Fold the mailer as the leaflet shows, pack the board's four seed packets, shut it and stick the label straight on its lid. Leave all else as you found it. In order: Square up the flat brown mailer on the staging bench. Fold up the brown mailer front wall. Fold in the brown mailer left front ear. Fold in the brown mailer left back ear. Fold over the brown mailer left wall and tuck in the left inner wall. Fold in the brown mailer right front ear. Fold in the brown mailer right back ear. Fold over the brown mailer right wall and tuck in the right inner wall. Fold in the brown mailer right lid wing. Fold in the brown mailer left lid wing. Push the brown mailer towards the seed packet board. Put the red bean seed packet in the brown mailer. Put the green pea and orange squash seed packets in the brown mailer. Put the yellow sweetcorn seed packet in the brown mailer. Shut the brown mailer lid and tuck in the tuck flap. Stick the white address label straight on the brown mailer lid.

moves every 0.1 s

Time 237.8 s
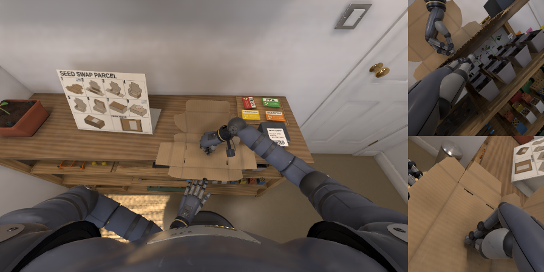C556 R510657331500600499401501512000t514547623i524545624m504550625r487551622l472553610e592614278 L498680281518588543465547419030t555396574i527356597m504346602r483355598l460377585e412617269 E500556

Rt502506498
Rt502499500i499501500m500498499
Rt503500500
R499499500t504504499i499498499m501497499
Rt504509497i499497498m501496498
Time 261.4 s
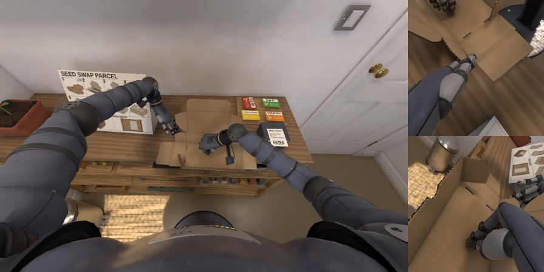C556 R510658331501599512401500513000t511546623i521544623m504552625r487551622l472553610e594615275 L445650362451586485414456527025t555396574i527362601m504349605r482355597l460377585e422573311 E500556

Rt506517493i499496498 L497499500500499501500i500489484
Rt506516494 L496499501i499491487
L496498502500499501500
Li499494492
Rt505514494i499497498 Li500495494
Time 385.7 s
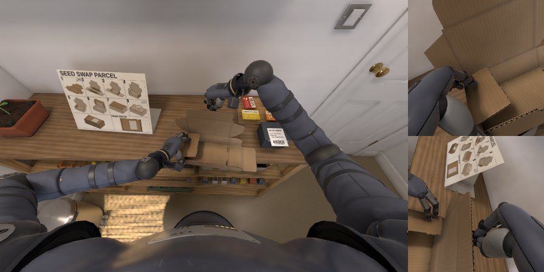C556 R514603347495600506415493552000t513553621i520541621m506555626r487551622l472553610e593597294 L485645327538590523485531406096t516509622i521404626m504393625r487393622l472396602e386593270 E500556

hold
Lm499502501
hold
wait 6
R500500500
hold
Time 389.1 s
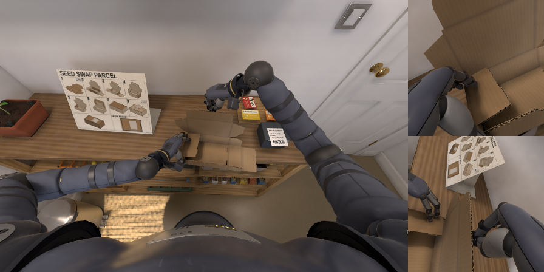C556 R514603347495600506415493552000t513553621i520541621m506555626r487551622l472553610e593598294 L485645327538590523485531406096t516509622i521404626m504393625r487393622l472396602e386593270 E500556

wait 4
Li500503501
hold
Li500504501m500503500
Li500503500
Li500502500
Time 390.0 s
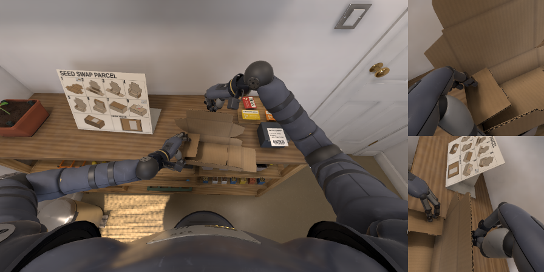C556 R514603347495600506415493552000t513553621i520541621m506555626r487551622l472553610e593598294 L485645327538590523485531406095t516509622i521405627m504394625r487393622l472396602e386593270 E500556

Li500501500
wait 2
Li500503501
Li500502501m500504501
hold
Li500501500
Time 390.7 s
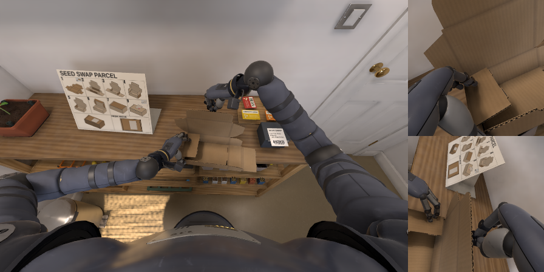C556 R514603347495600506415493552000t513553621i520541621m506555626r487551622l472553610e593598294 L485645327538590523485531406095t516509622i521404627m504394625r487393622l472396602e386593270 E500556

Li500500499
Li500498499
hold
Li500501501
Li500501501m499504501
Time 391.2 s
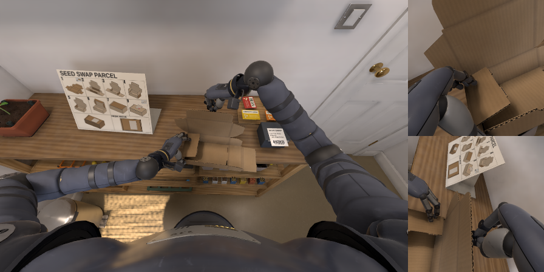C556 R514603347495600506415493552000t513553621i520541621m506555626r487551622l472553610e593598294 L485645327538590523485531406096t516509622i521402626m504394625r487393622l472396602e386593270 E500556

Li501500500
Li500499499
Li500498499
Li500498499
Li500499500
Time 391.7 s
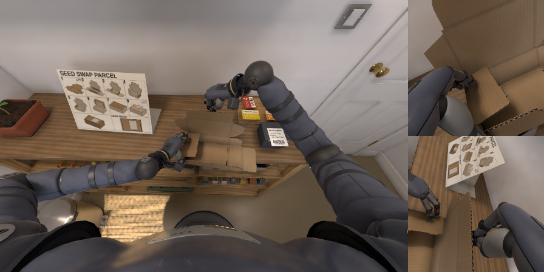C556 R514603347495600506415493552000t513553621i520541621m506555626r487551622l472553610e593598294 L485645327538590523485531406096t516509622i521401626m504393625r487393622l472396602e386593270 E500556

Li500501500
Li500502501
Li500501500
Li500502501m500504501
Li500501500
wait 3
Li500503501
hold
hold
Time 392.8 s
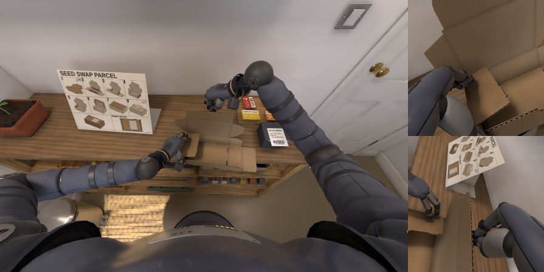C556 R514603347495600506415493552000t513553621i520541621m506555626r487551622l472553610e593598294 L485645327538590523485531406096t516509622i521402626m504394625r487393622l472396602e386593270 E500556

Li499502500m500504500
hold
hold
Li500503501
Li500504501m500504501
L500502500499500501500
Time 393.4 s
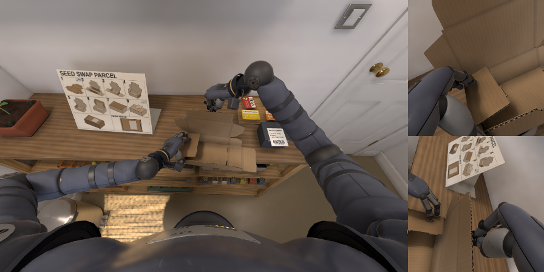C556 R514603347495600506415493552000t513553621i520541621m506555626r487551622l472553610e593598294 L485645327538590523485531406096t516509622i521402626m504394625r487393622l472396602e386593270 E500556

R500500499 L501502501499499504500
L503503501498499507500
R500501499 L503503501498499508500m500503501
R500501498 L503503501498499508500
L503504501498499508500e510500513
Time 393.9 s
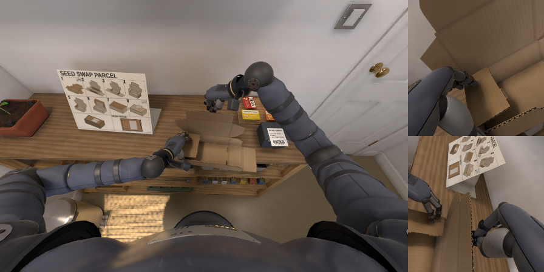C556 R514603346495600506415493552000t513553621i520541621m506555626r487551622l472553610e594598294 L486645328526594523483528406095t515509622i521403626m504395625r487393622l472396602e390595274 E500556

R500500499 L503504501498499508500t501499501
R500500499 L503504501497499509500m500502501
R500500499 L503504502497499509500
R500500499 L503505502497499508500t501498500
L502505502498499507500m501501501
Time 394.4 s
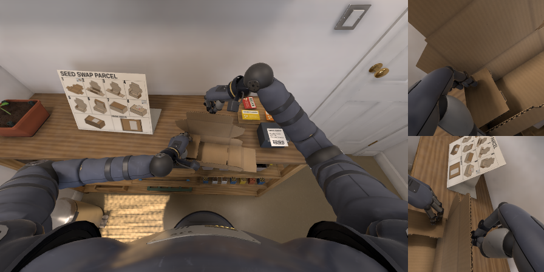C556 R514604345495600506415493552000t513553621i520541621m506555626r487551622l472553610e594598294 L486646328512597523482525405095t516510622i520404627m504395625r487393622l472396602e396596280 E500556

R500501500 L501505501498500504500
hold
L500504501
hold
Lm501501501
